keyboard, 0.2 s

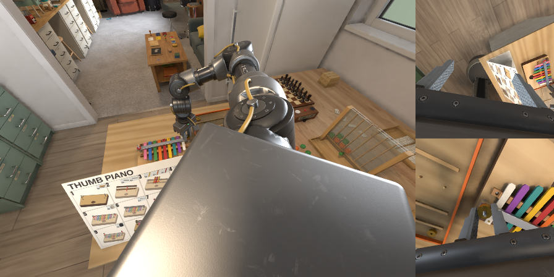R -107 633 511, 0 100 0, -58 0 -81, 25. L -568 221 59, 0 100 0, 41 0 91, 110. Head -66 52. Camera 1501, 0 79 62, 100 0 0

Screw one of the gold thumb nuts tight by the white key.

R> e8 x4
